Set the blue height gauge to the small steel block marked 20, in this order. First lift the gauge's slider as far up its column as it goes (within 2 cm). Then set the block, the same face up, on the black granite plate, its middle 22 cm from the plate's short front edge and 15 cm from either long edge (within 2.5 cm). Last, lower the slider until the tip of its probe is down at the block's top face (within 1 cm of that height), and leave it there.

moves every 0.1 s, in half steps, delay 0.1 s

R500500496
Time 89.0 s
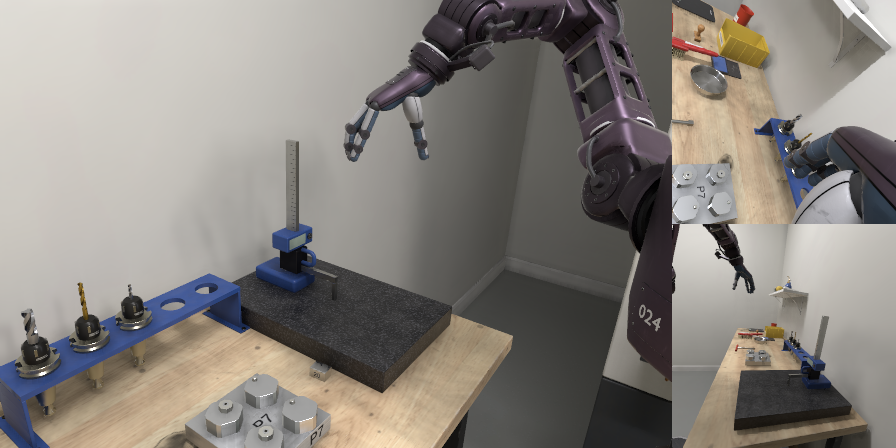C522 R521545420500600500401500484080t513490603i518589604m503589605r489590602l476588586e598501462

Rm500499500
Ri498500500m500484499r500491501l500498501
Ri496500500m500463488r500464495l502480506
Ri496500500m501454468r502447472l505455497
Rm502466464r502458456l506449473
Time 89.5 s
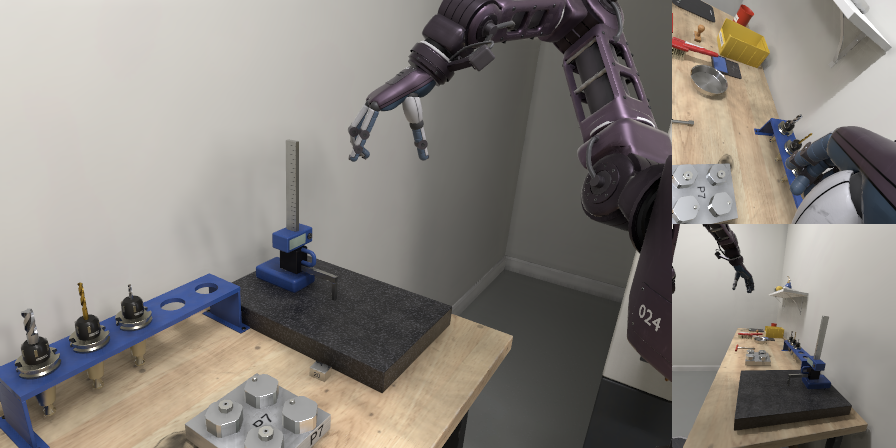C522 R521546419500600500401500484072t513490603i515589604m503560598r489563601l478574591e598501462

Rm501486474r502482464l503470461
Rl501491470
Rm500499495l500500489
Rm500500496r500501496l501500496
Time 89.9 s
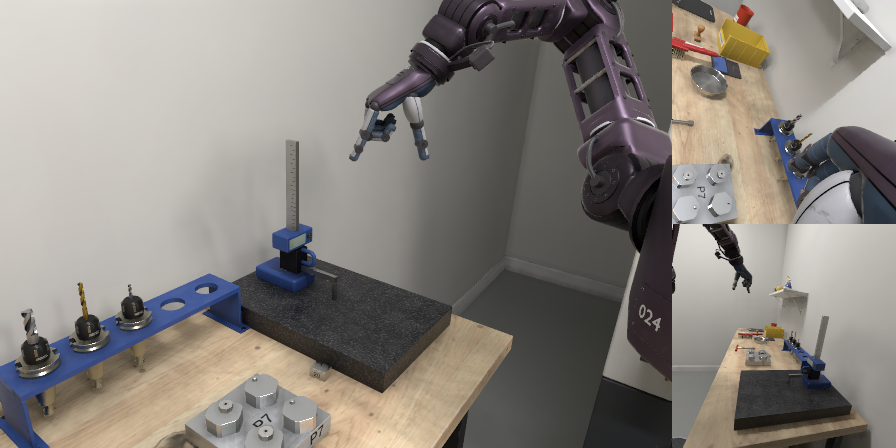C522 R521545419500600500401500484060t513489603i513588604m505537566r491533559l482532553e598501462

R500500494498500500500
R497502480488500499500r500500498
R493504456468502494500
R488504431443504490500
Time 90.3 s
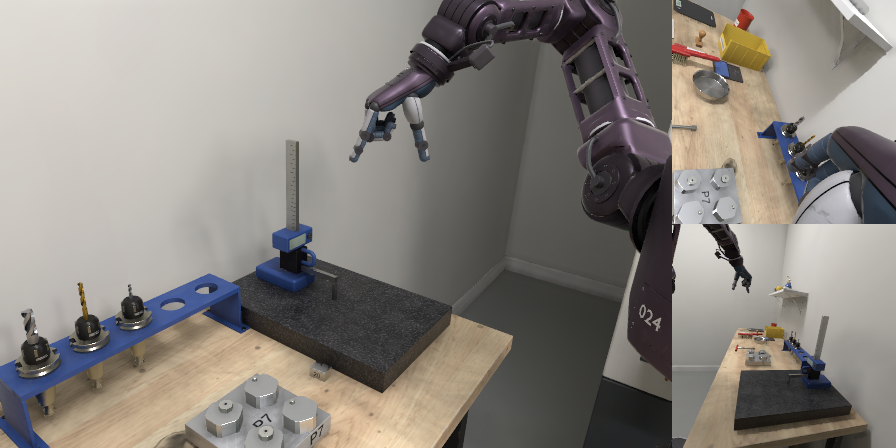C522 R520546417501600494401500484060t513489603i513588604m505537562r492534556l482532551e598501463

R484498409421508481500
R484482397398516472500
R478458399377524462500
R469432418358532447500
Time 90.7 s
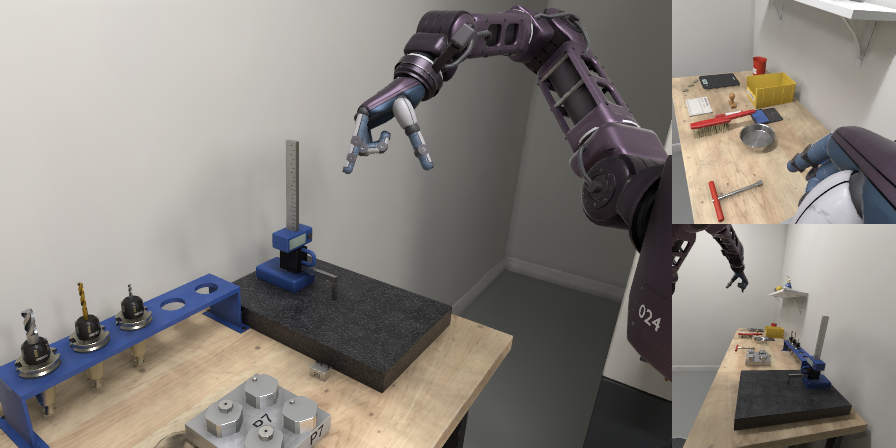C522 R518543397511579440401507490060t513489603i513588604m505537562r492533556l482532551e589509468

R449410457343538432500
R427406515333546418500
R401422582324552405500
R385464649319554395500
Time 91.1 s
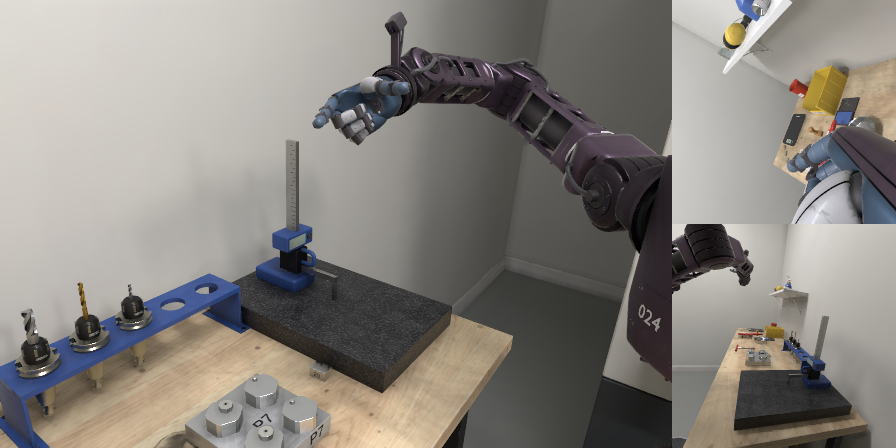C522 R506523391501480402412546489060t513489603i513588604m505537562r492533556l482532551e579529476

R382524704317554389500
R399596739317556389500
R433664749323560393500
R481716738329562400500e582622491
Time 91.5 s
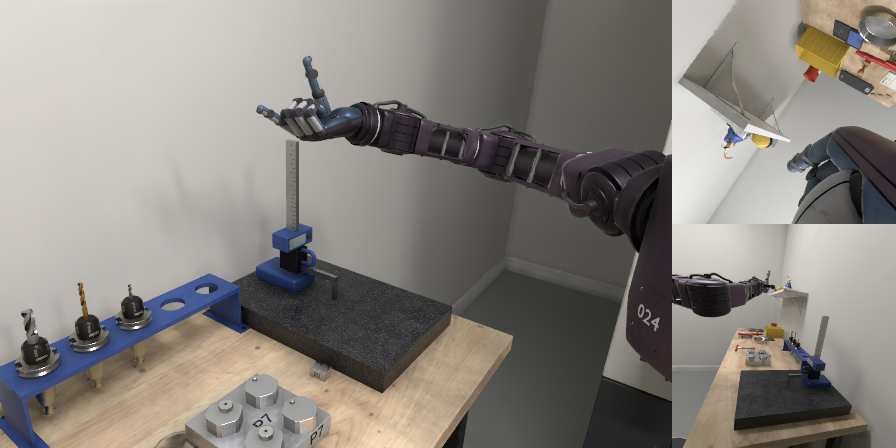C522 R482530435433426488444560442060t513489603i513588604m505537562r492533556l482532551e582559481

R531742706342564410500
R572744666357564421500
R602726622373562432500e591568474
R611692583394556442500
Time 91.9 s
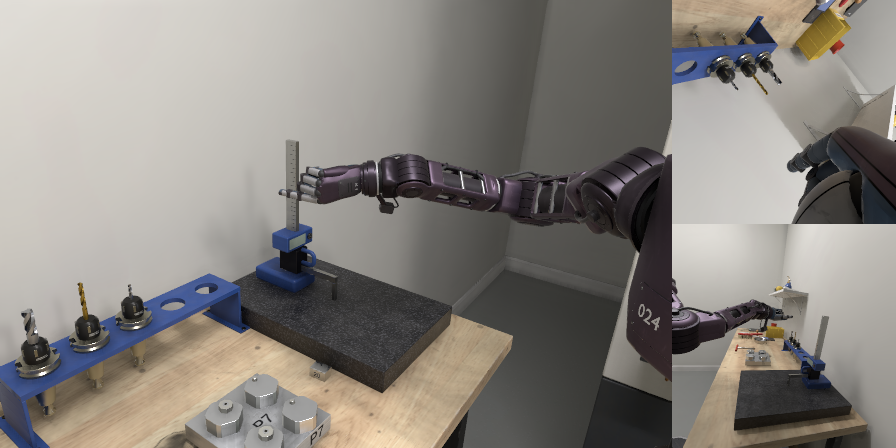C522 R489578476423506564438518423060t513489603i513588604m505537562r492533556l482532551e598580478

R608652553415548453500
R588610531438538466500
R563570514458528477500
R532536506479516487500
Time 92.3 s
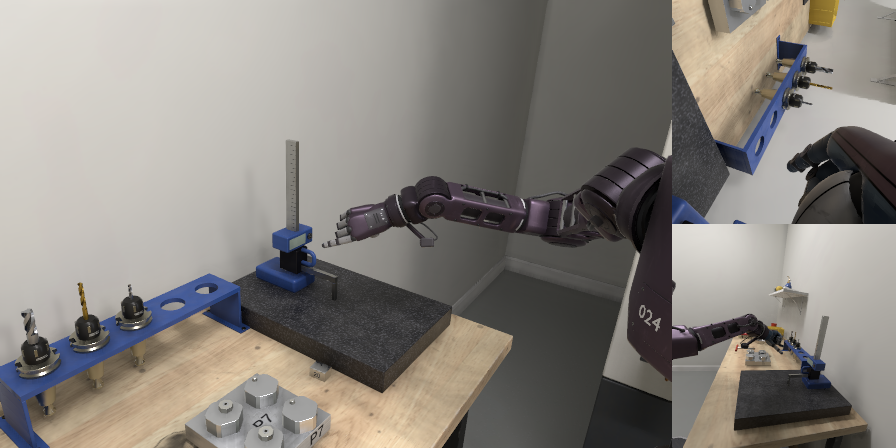C522 R510608487453560564420500440060t513489603i513588604m505537562r492533556l482532551e613588473

hold
R500502498
hold
hold
hold
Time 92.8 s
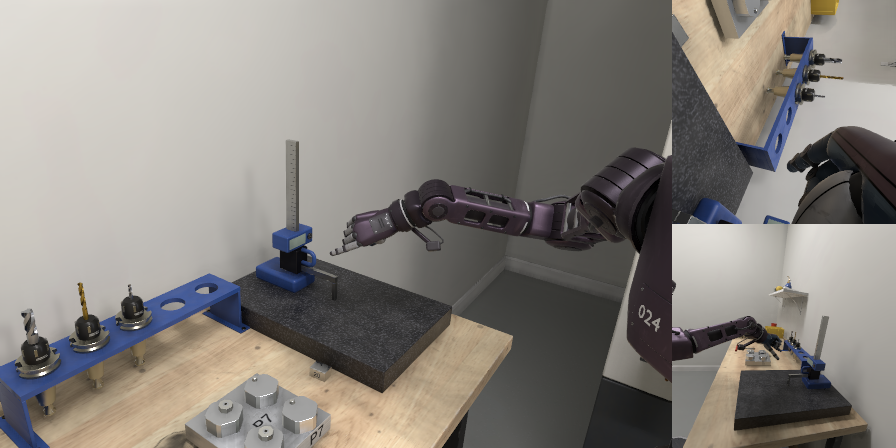C522 R512611487458565563417500444060t513489603i513588604m505537562r492533556l482532551e615590472

hold
R498498496
R498498494
hold
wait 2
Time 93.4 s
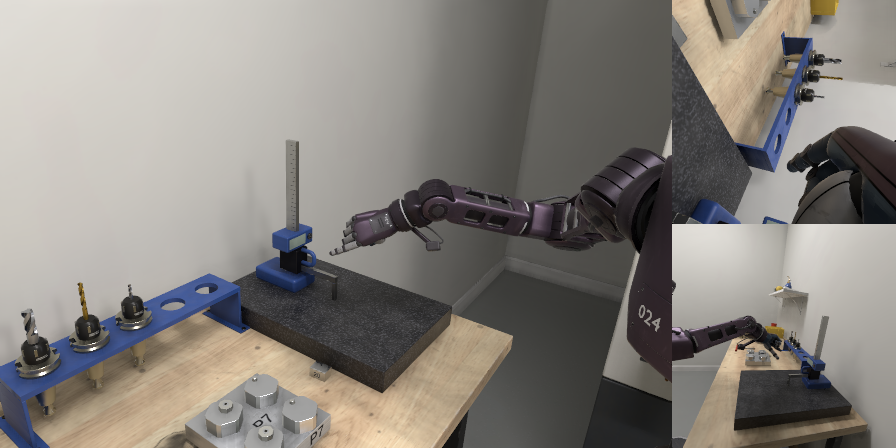C522 R512611487458565563417500444060t513489603i513588604m505537562r492533556l482532551e615590472

R485506511t500511501i499488501
R466514526t500512501
R446524539498498500500t500514500i500488500
R437528546t500512500i500490500
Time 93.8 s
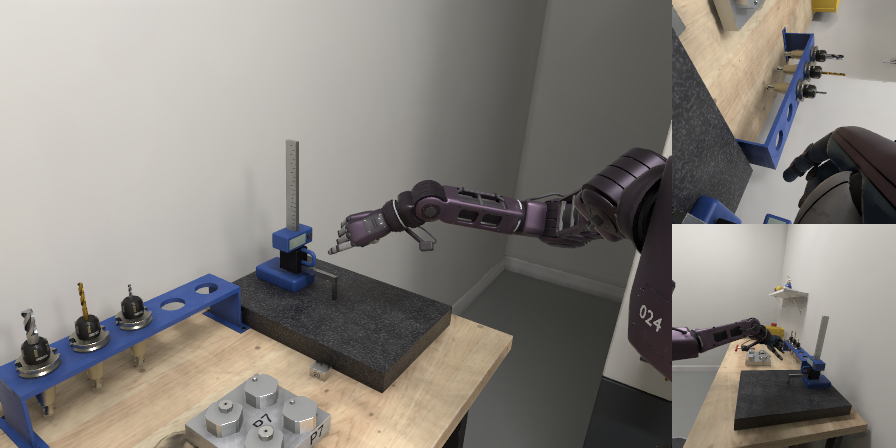C522 R508613490458565563417500444044t513500604i512576606m505537562r492533556l482532551e612589473

R441526544t500506500i500495500l500500499
R448522537t501522498i502479497m500500498r500500498l500500498
R460516529t500506500i500495500m501500500r500500499l500500499
R471510522t501522495i502480495m500500499r500501498l500501499
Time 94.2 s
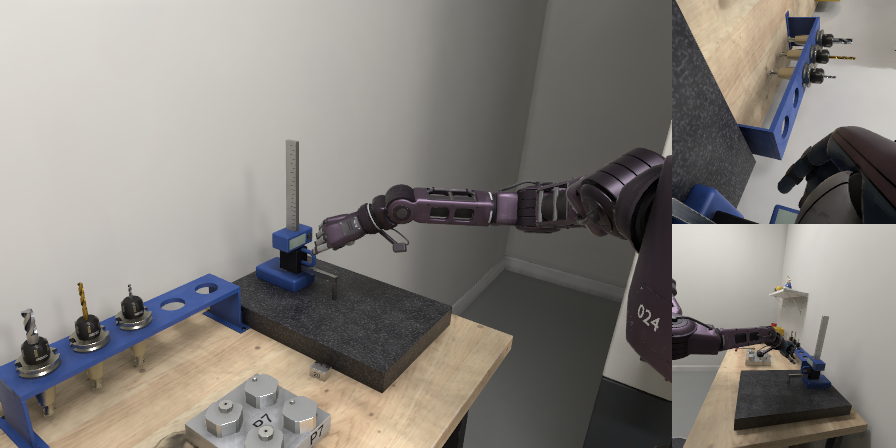C522 R497618499457566562417500444018t513517604i514560605m505537561r492533555l482532549e600584476

R485506511t499493501i499508501m500500501r500500501l500500501
Rr500500501
hold
Rt500495500
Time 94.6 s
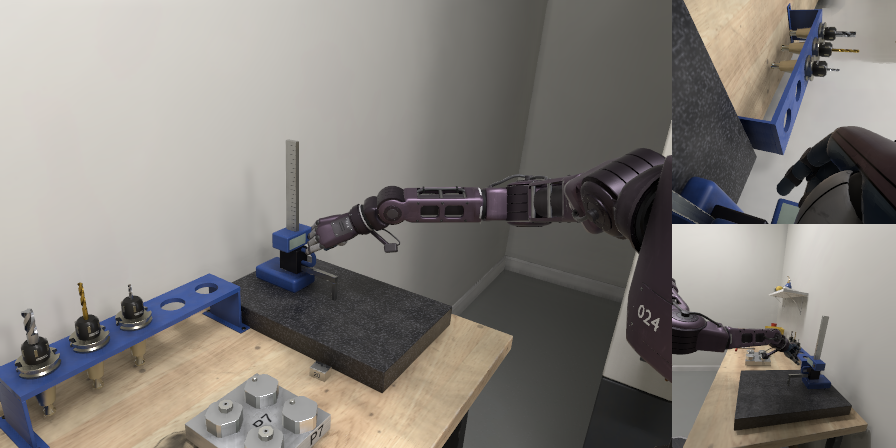C522 R494619502457566562417499444023t512515605i513565605m505537562r492533555l482533550e596581477

hold
hold
R495514510t500507500i500495500
R487528523t500506500
R482534529t500505500i500495500e464472506
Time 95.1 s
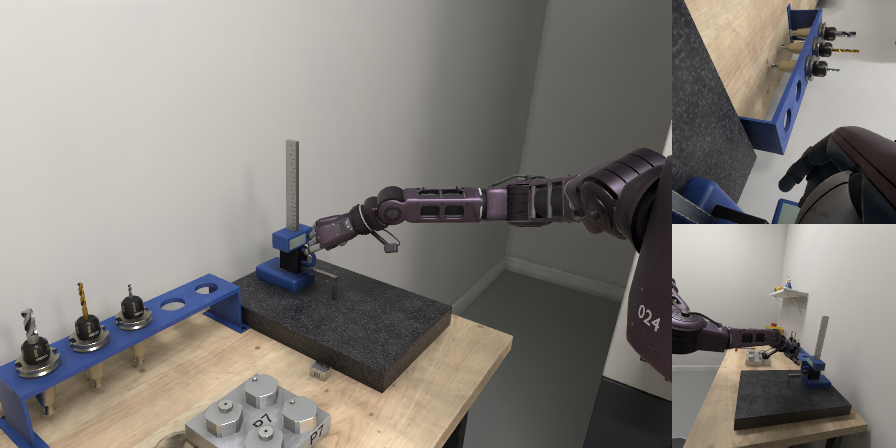C522 R494620502457566562417499444025t512514604i513566606m505537562r492534555l482532550e595581478

R482532529t500504500i500494500e460472504
R485526523t500504500i500494500
R491518517t500504500i500494500
R496508506t500504500i500494500
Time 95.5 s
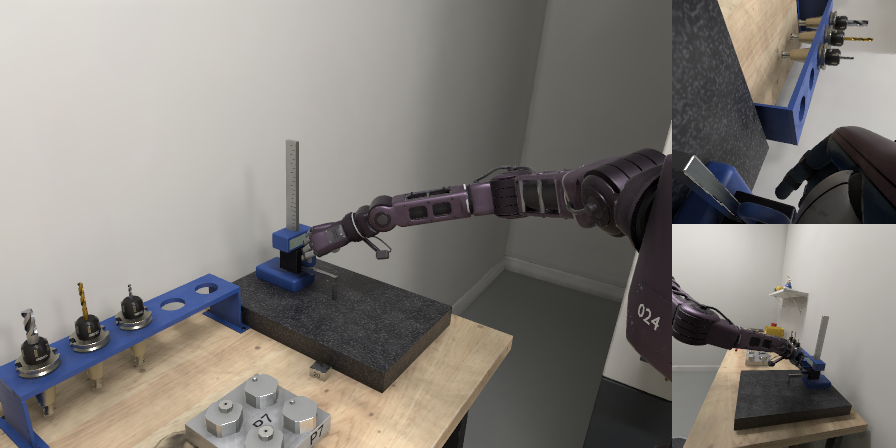C522 R490627509457566562417499444015t513520605i513558606m505537562r492534555l482532550e588577478

Rt500504500i500494500
R500498496t500504500i500494500
Rt500505500i501494500
Rt500505500i501493500
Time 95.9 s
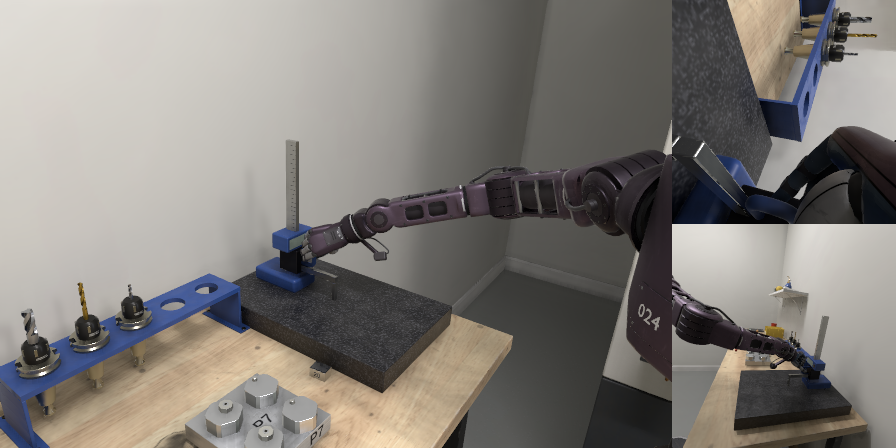C522 R489628510457566562418499443007t513525605i513551606m505537562r492534555l482532550e586577478

Rt500505500i501493500
Rt500505500
Rt500505500i500496499
hold
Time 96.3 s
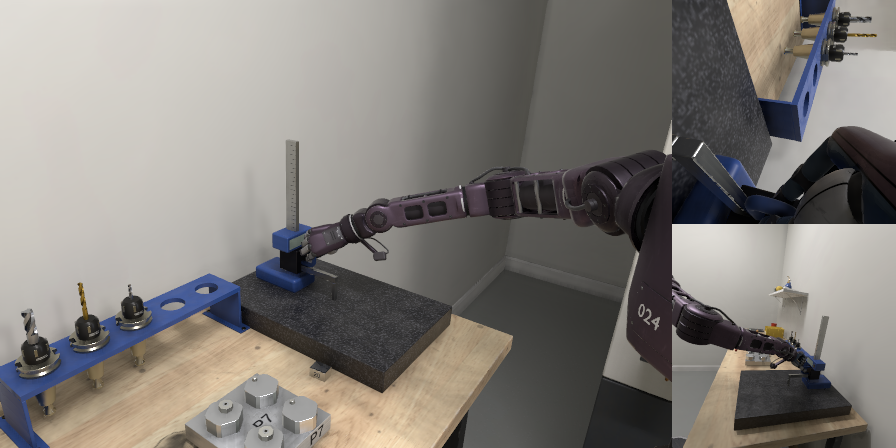C522 R489628510457566562418499443000t513530605i514544606m505537562r492534555l482532550e586577478

Rt501509497i502491497l500500499
Rt502516493i503483492m500500497r500500498l501500498
Rt503522490i505477488
R502496494t503521490r500500497l501500498
R504482494i504480489m500500497l501500498
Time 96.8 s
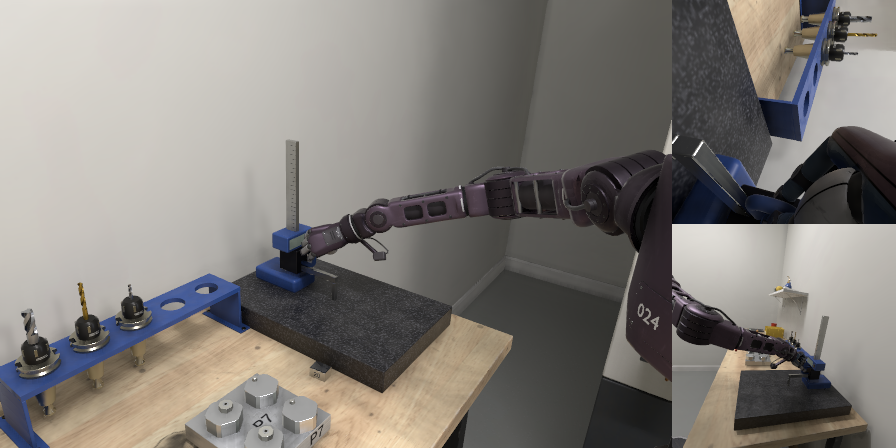C522 R489628510457566562418499443000t512533604i515540605m505537560r492533554l482533548e586577478

R504464494t503518492i504482491r500500498
R502436494t503520491i504480489m500500497r500500498l500500498
R504412494m500500498r500500498l500500498
R504396494i504479489m500500498r500500498
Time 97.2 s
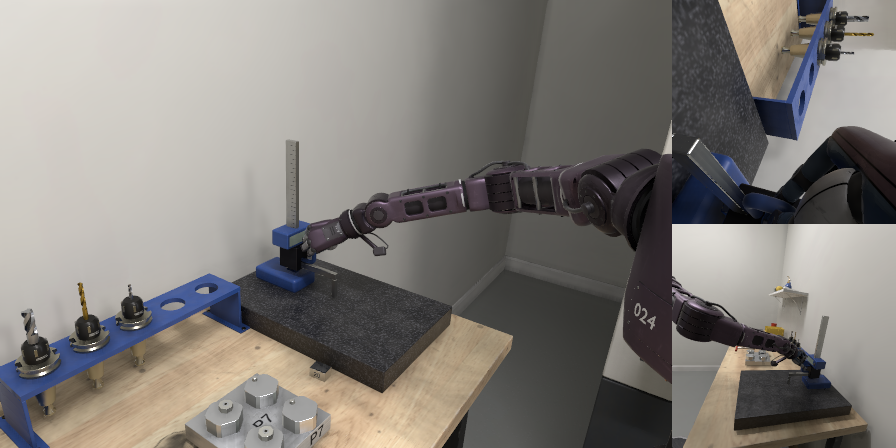C522 R489624510458566562417500443000t513533604i514541605m505537557r492533551l483533546e587573479

R505388492m500500498r500500498l500501498
R505386490m500500498r500501498
R505392492
R505408492
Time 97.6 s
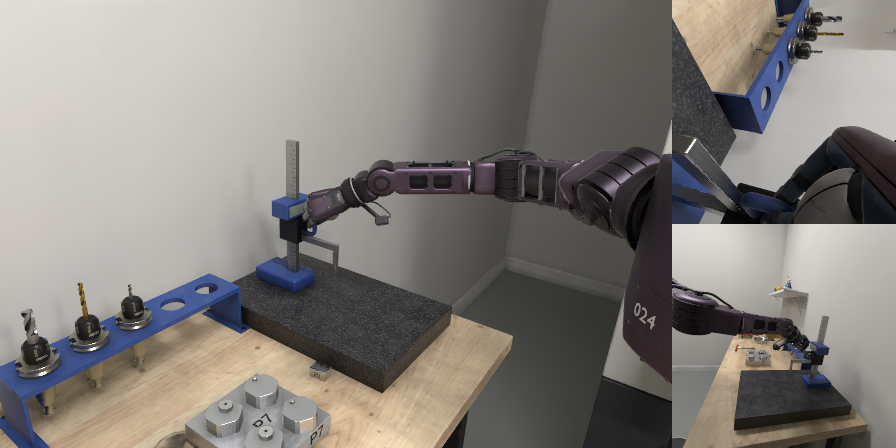C522 R489606510457566562418500443000t513533604i515541605m505537554r492533549l482533544e591569481

R505422492
R505440492m500501499r500501499l500501499
R505454492
hold
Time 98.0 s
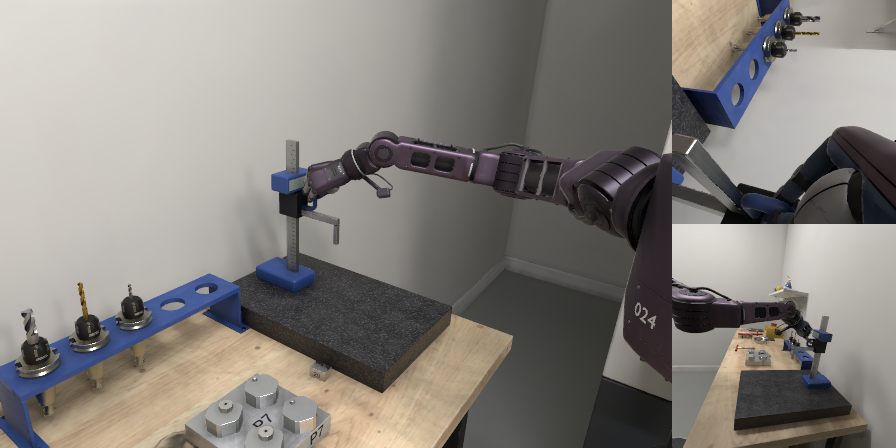C522 R489592510457566562418500443000t513533604i515541605m505537553r492534548l482534543e590567481

hold
Rt503521490i504480489r499501499l500501500
hold
Ri504480490
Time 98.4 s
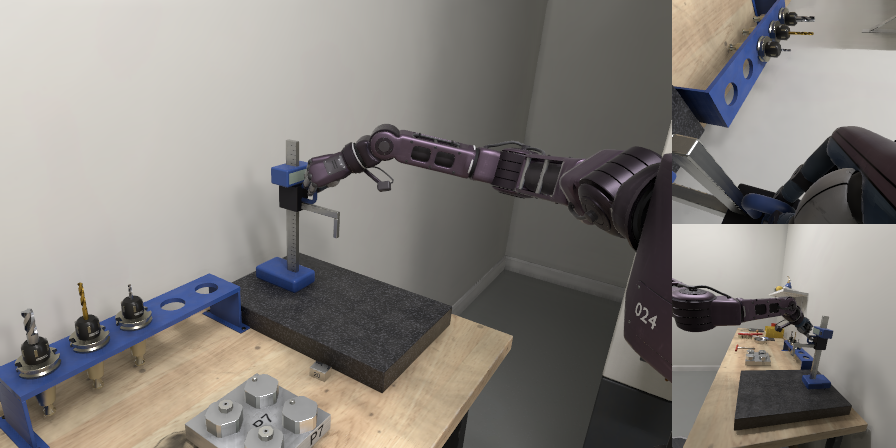C522 R489589510457566562418500443000t512533604i515540605m505538552r492535547l482535543e590567481

Ri504481490r500501500
Re498508498
R506496494
R504502496t503517493i503485493e494516496
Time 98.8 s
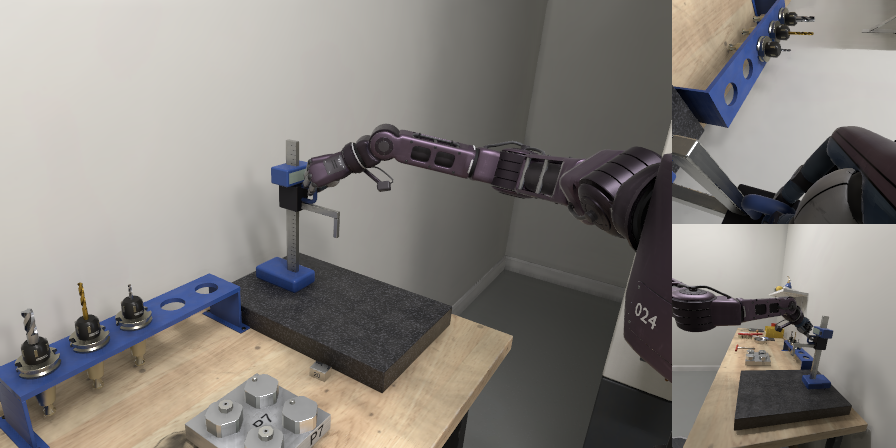C522 R489589510457566562418499443000t512533604i514540605m505538552r491536547l482536543e590567481

R504502494t501506498i501495498e494514496
R505500492t500499500i500501500
R505500492500500498500t500497500i499503501
R507498490t500496500i499504500
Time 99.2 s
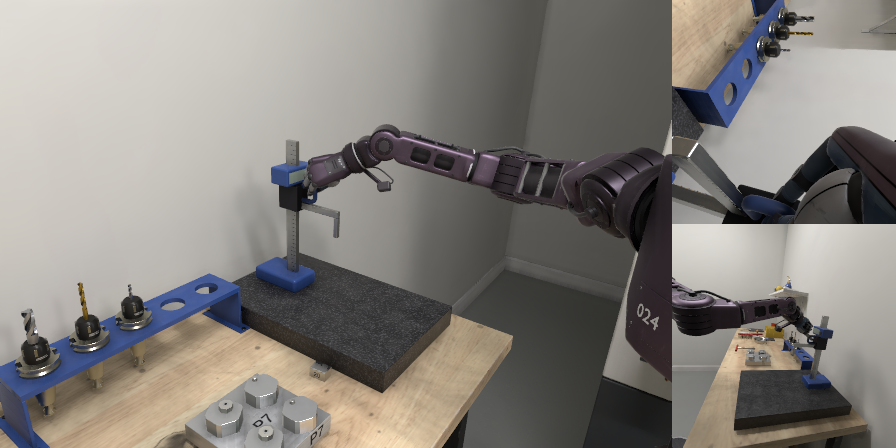C522 R489589510457566562418499443000t511531604i514541605m505538552r491536547l482536543e589570480

R517490477t501484500i498520499m500499504r500498502l500498502
R524484460500502500500t502469499i499530499m500498506r500499503l501497503
R518494437496510500500t502466498i499533498m500499507r500498505l500499503
R507512419490520499500t500484499i500520499l500500502
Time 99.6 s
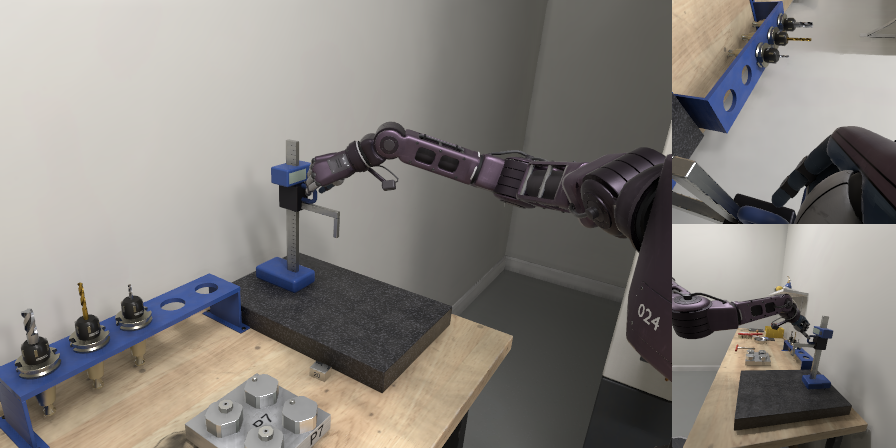C522 R492587506457566562417500444021t512514605i513559606m505537556r492535549l482534544e591572480

R492532406488528499500t499498500m500500504r500500502l500500502
R486546401486532499500r500500502
R486554405486530499500
R493558412486528499500r500500502l500500501
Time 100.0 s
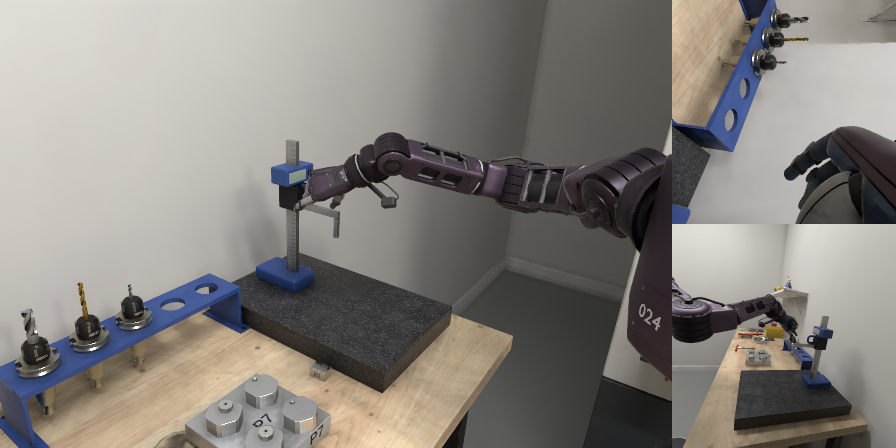C522 R492592489469570564409497459046t512498604i512579605m505536562r492534553l482533547e590574479

R497556428484530499500r500500502l500500501
R500552442482534499500l500500501
R505554450482536499500l501500501
R505558448484536499500l501500501
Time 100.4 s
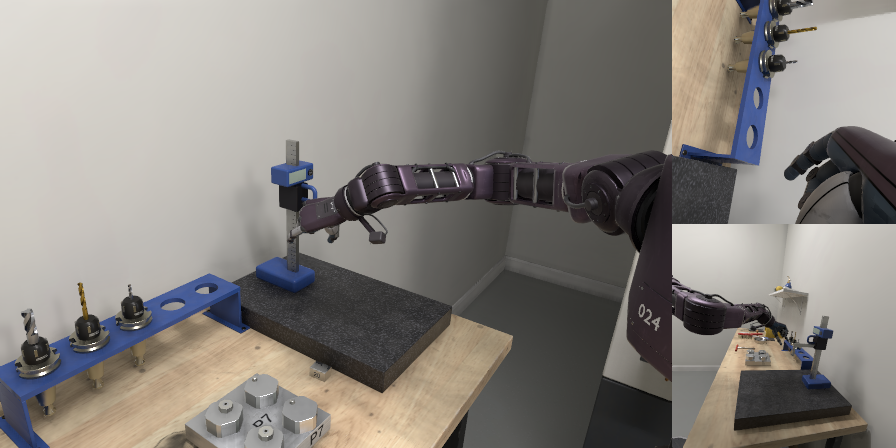C522 R491604474483577561402494480046t512499604i513579605m505536562r492534555l482533548e583570479

R506564441484534499500e464582462
R504564438484532499500l500500501e458542471
R503554446486526499500e455484491
R503540460490520501500e454446503
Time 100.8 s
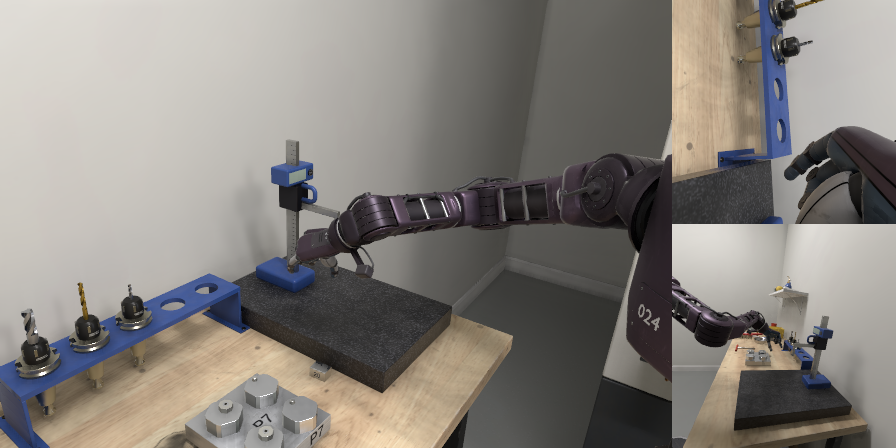C522 R493616463497584555400494505046t512499604i513579605m505536562r492534555l482533549e575582473

R506534472492518499500e456438503
R508532475492518499500e458446497
R508534473492518499500e453446491
R508536469492518499500e451454485
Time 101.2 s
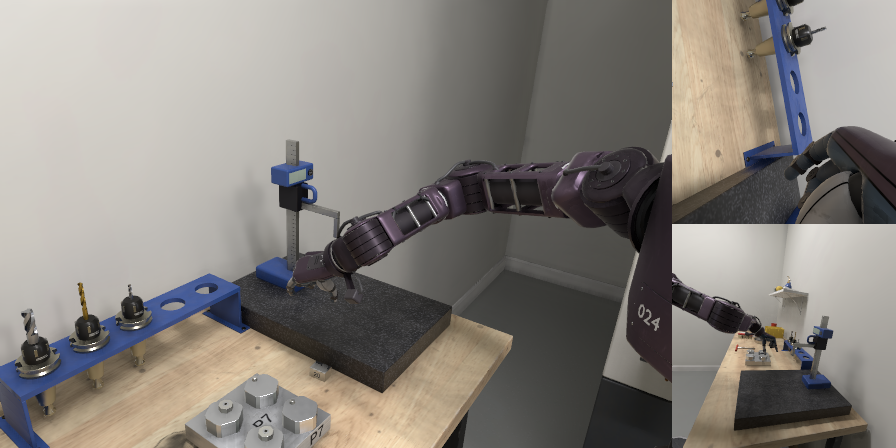C522 R493624456504587549402494519046t512499604i513579605m505536562r492534555l482533550e566572473

R506536470490520499500e451462479
R506538468490520499500e450472473
R508548461488524499500e444480463
R509554453488528499500e441494456
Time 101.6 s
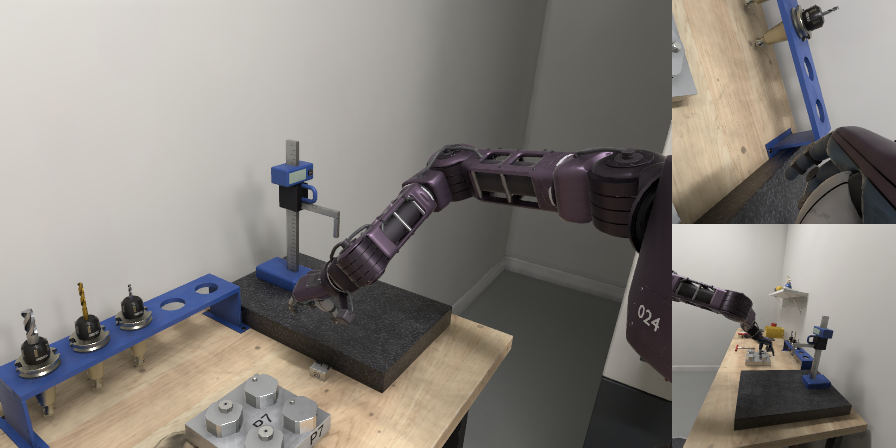C522 R494631451511590543405496532046t512499604i513579605m505536562r492534555l482533550e556564469

R507550457490528499500e451504459
R506538466492520499500e464508466
R505520482494510498500e483504483
R503506492e494498494
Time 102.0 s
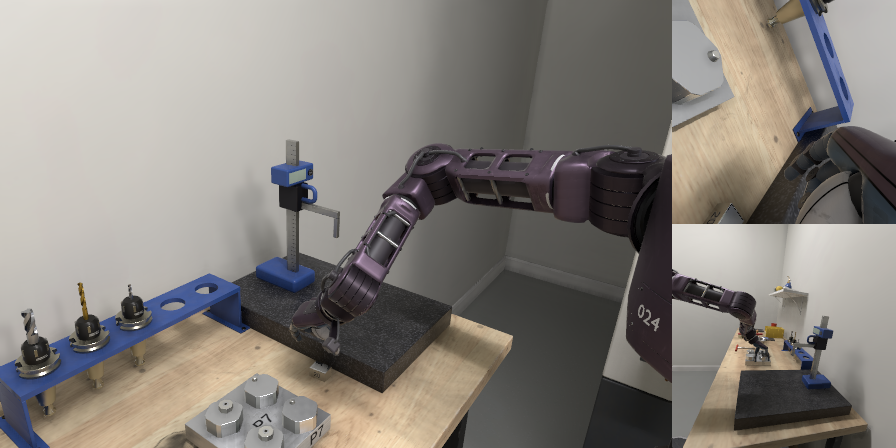C522 R496641443518592534412500548046t512499604i513579605m505536562r492534555l482533550e546564461

hold
hold
hold
hold
hold
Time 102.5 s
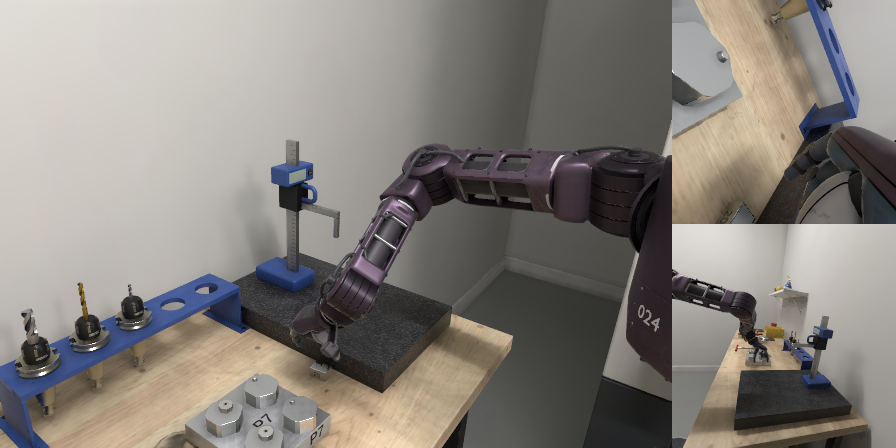C522 R496642442519593532413501549046t512499604i513579605m505536562r492534555l482533550e545563460

R504498500
hold
hold
hold
R502518506t500505500i500494500
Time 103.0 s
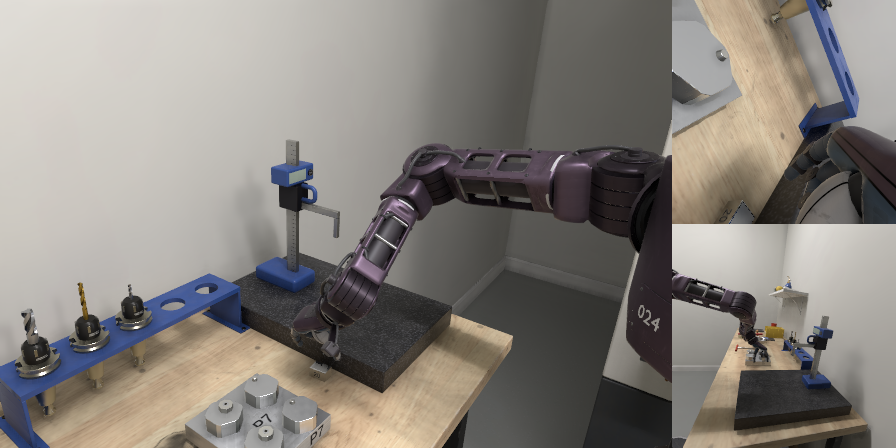C522 R496642442519593532413501549046t512499604i513579605m505536562r492534555l482533550e545563460

R503538516500502500500
R503552522
R505552520i500496500
R507548516t501508500i501490500m500500499r500500499l500500499
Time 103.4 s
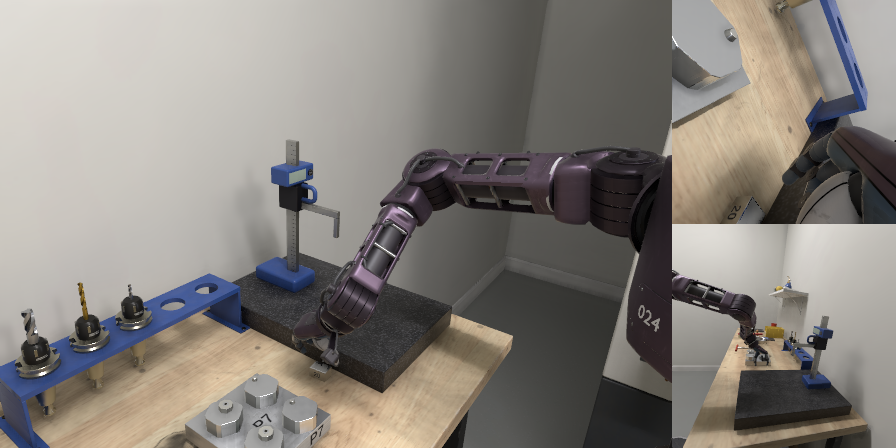C522 R496648445519593532413501550038t512504604i513574605m505536562r492534555l482533550e545566460

R507540512t500502500i500496500m500501500r500499500l501500500
R504530508500500502500i500503500r500500501l500500501
R504520504t500498500m500500501r500500501l500500501
R504510502
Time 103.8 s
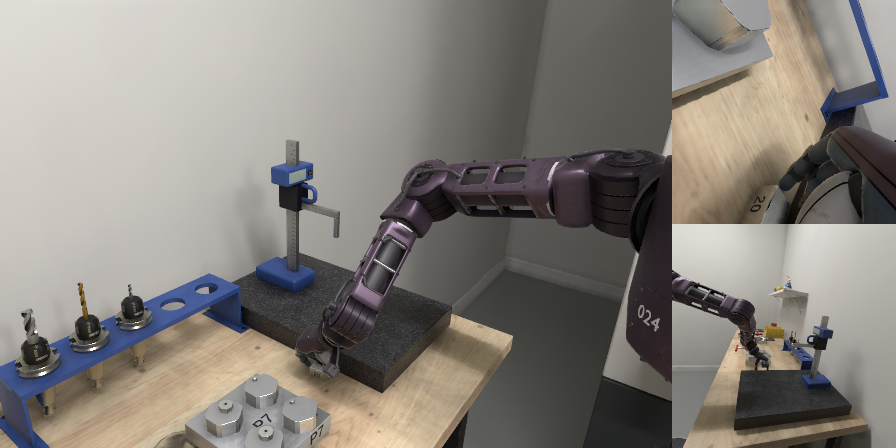C522 R497657448519593532414501550033t512507605i513569605m505537562r492533555l482533550e545571459

hold
hold
hold
Rt500505500i500494500
hold
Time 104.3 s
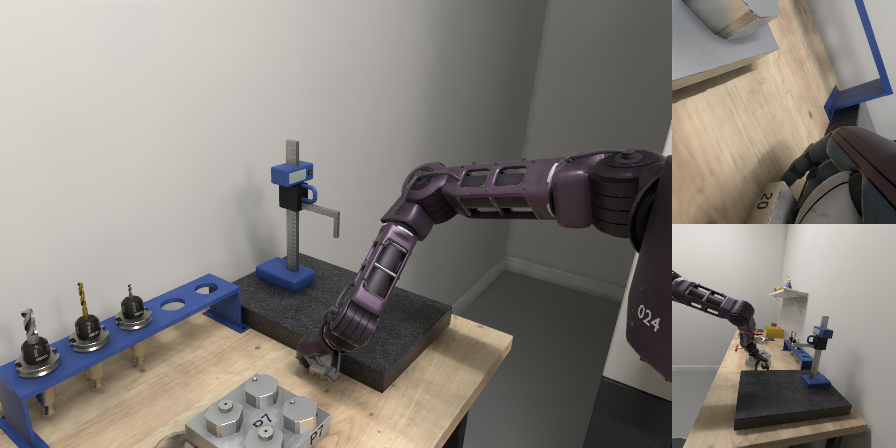C522 R498659448519593532413500550035t512506605i513572605m505537563r492534556l482533550e545571458

Rt500505500i500494500
Rt500504500i500495500
Rt500504500i500495500
Rt500504500i500496500
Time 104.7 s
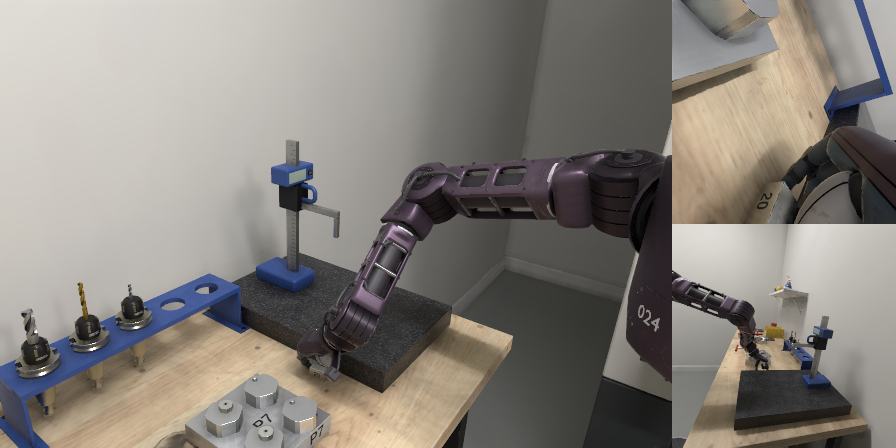C522 R498658448519593532413500550026t513512605i513565605m505537563r492534556l482533550e545571458

Rt500504500i500496500
Rt500504500i500501500
Rt500504500
Rt500505499i500495499
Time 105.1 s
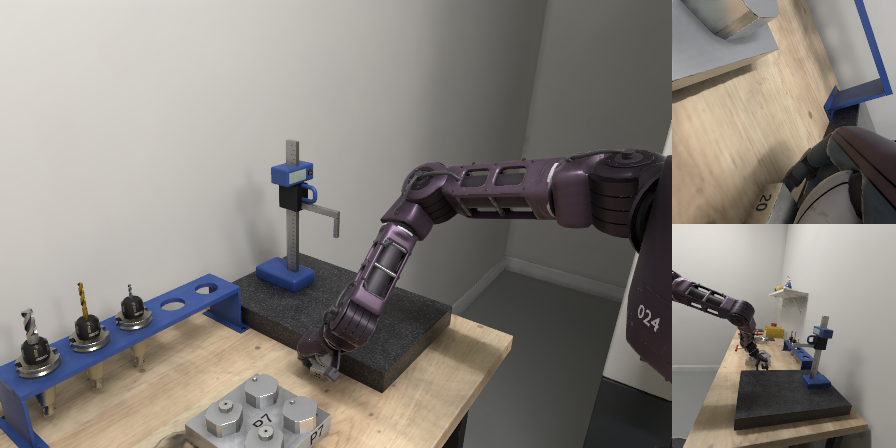C522 R498658448519593532413500550020t513517605i513563605m505536563r492534556l482533550e545571458

Rt501515496i502483496m500500498r500500498l500500498
R500500498t502525492i503473492m500500497
R500498498t503528490i504472490r500500497l501500498
R502486498t503529490i505472490m500500497l501501498
R502470498r500500498
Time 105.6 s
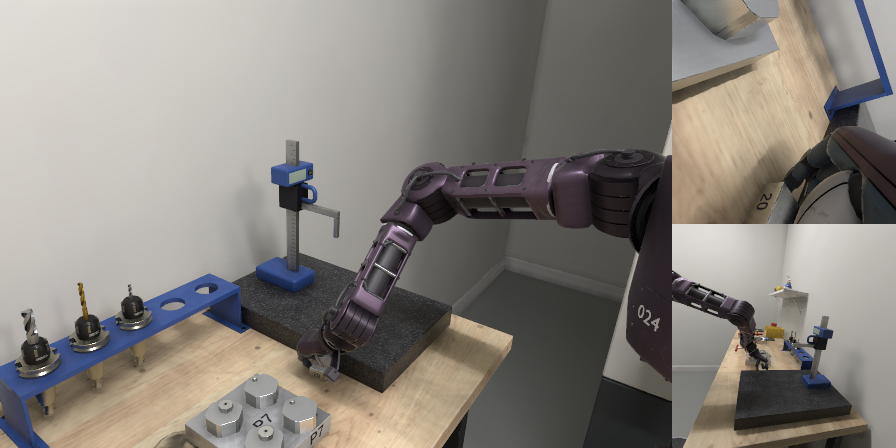C522 R498658448519593532413500550017t513519604i514560605m505536560r492534553l482533548e545571458

R502450500m500500497r500500498l500500498e507470516
R502438502r500500498l500500498
R502432508m500500497r500500498
R503436512
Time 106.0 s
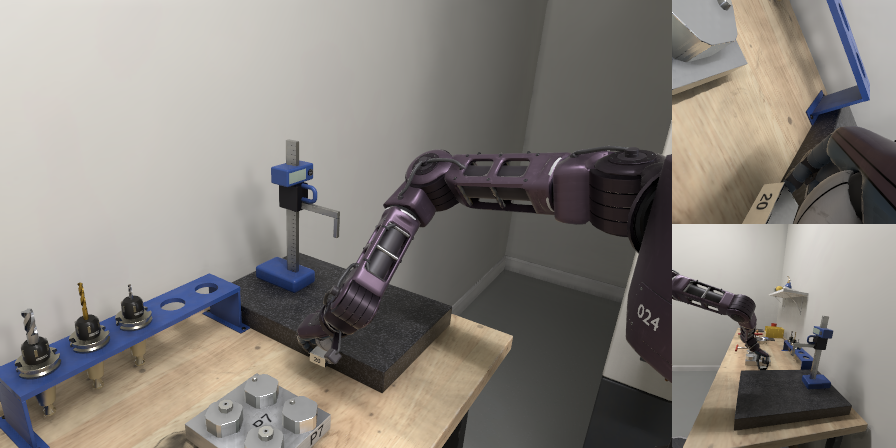C522 R498649449519593532413500550017t513519604i512560605m505536556r492534551l482534546e547566461

R503448514m500500498r500500498l500500498
R503462512
R502478506
Rt502529490m500501499r500501499l500501499
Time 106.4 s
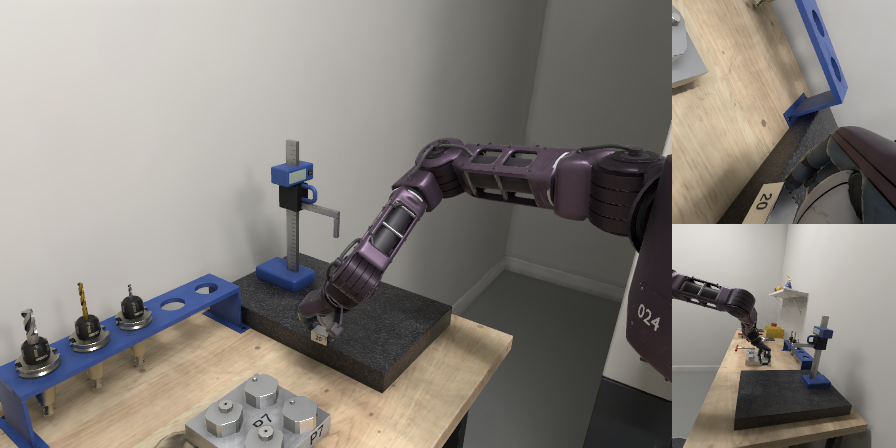C522 R498639451519593532413500550017t513519604i512560605m505536554r492533549l482534544e551562466

hold
hold
R504496526502490500500
R508494558500480500500r499501499
R513492587500470500500
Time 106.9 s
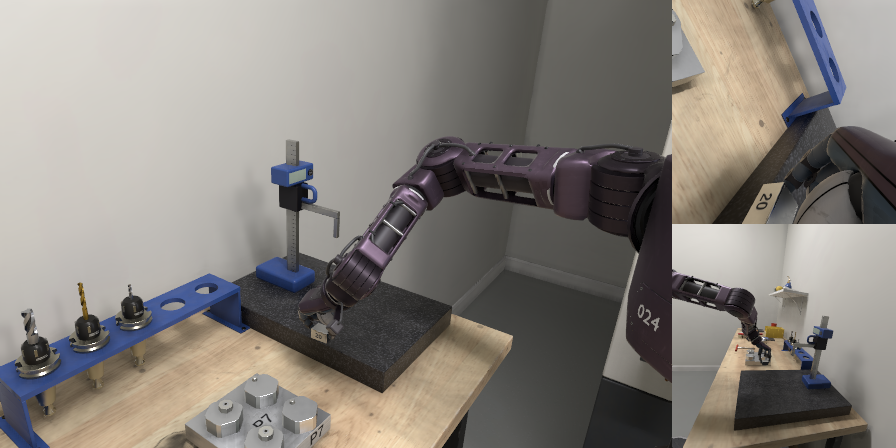C522 R498639453518593533412500548017t513519604i512560605m505537553r492534548l482535543e553561467

R516490603500466500500
R515492607500464502500
R512494601500466502500
R512500595500478502500
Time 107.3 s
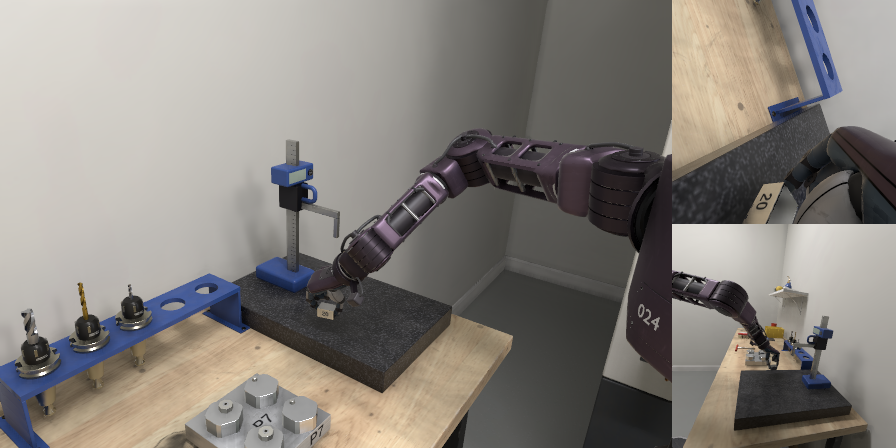C522 R500638473511593536404501528017t513519604i512560605m505537553r491535547l482535543e568559476

R512506589
R509516578
R506520564
R505524546
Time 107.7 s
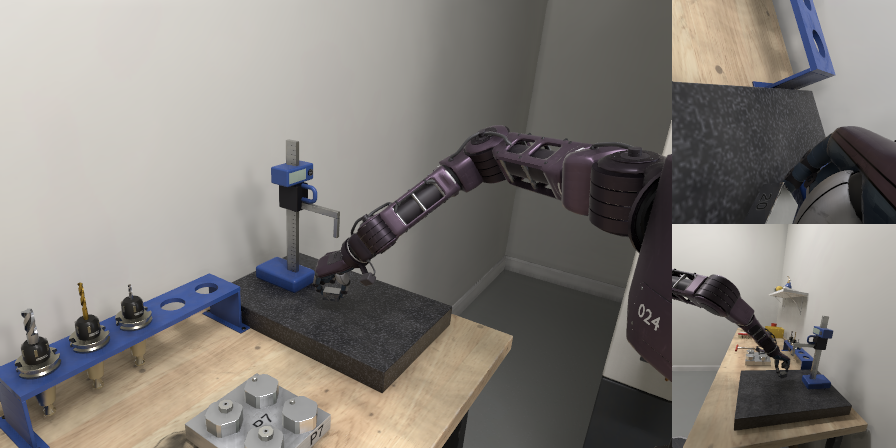C522 R502640491507593536402500518017t513519604i512560605m505537553r491535547l482535543e576558479

R504526534
R503524520
R503520510t501529489r500501499
R502510502
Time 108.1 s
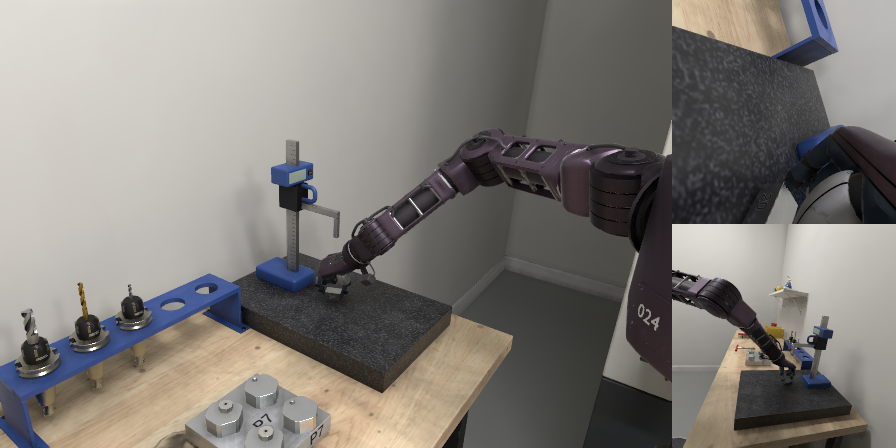C522 R503645499507593536402500519017t513519604i512560605m505537553r491535547l482535543e574560478

hold
hold
hold
R500502500t502522493i504478493
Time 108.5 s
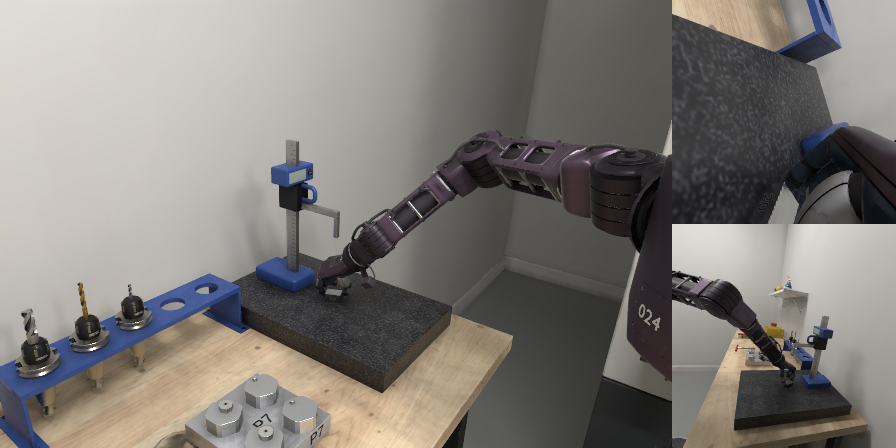C522 R503646499507593536402500519017t512519604i512560605m505537553r491536547l482535543e573560478

R500504500t500508499i501492499
R500502498t500499500i499501500
R502498496t500497500i499503500
R509478491t501496500i500505500
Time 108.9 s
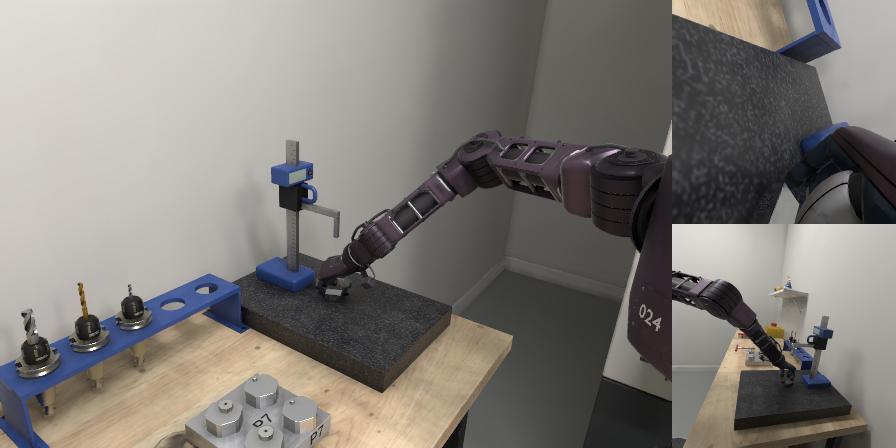C522 R503646499507593536402500519020t511517604i512562605m505537553r491536547l482535543e573560478

R523456483t501490500i500509500m500499504r500499503l500500502
R550446465t501493500i500508500m500500505l500499503
R571446449502498500500t501496500i501504500m500500505r500499505l501498505e589482518
R567444452506490502500i500498500m500500505l500499503e591490512
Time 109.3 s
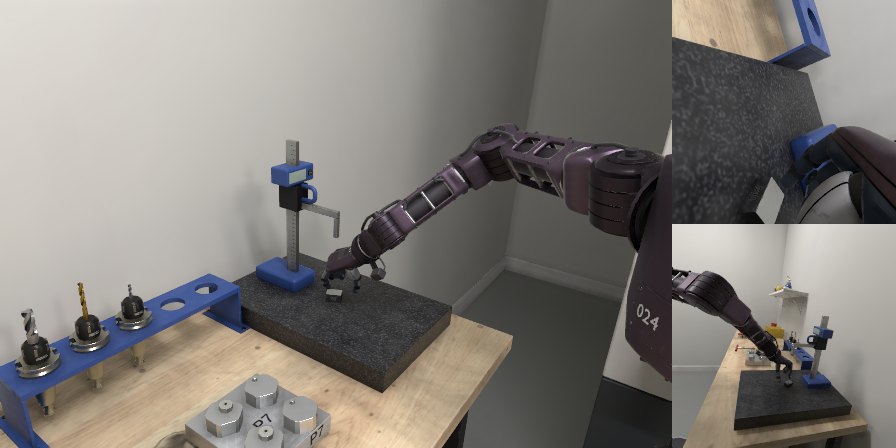C522 R509638495507593537402500519032t512509604i512571605m505537557r491535549l482534545e581557481

R548442465510480501500t500501500i500497500l500500502
R527438478514470503500t500501500m500500503r500500502l500500501
R517436487516464505500l500500501
R511432491518462507500r500500502l500500501
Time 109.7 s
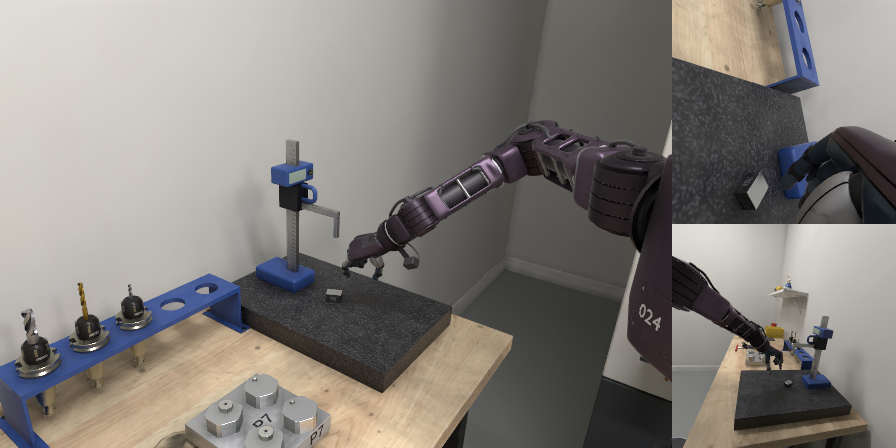C522 R518626489498590544400497503030t513510604i512569605m505537562r491534553l482533548e598555483

R510430493518464507500l501500501
R506428494518464507500
R502430496518464505500r500499501l501500501
R500428500520462505500e534470492
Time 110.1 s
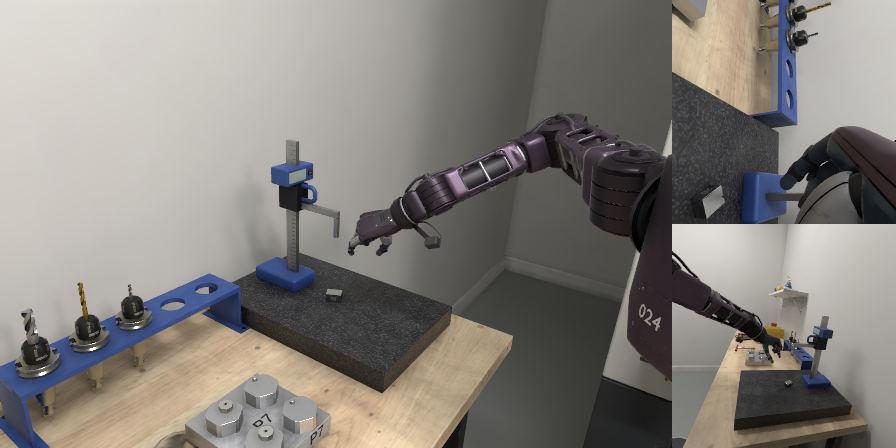C522 R519612489482583553403493477030t513510604i512569605m505537562r491534555l482533549e609551482

R496428502520462507500
R494430504518464507500
R490432507518464507500
R485440511518464507500
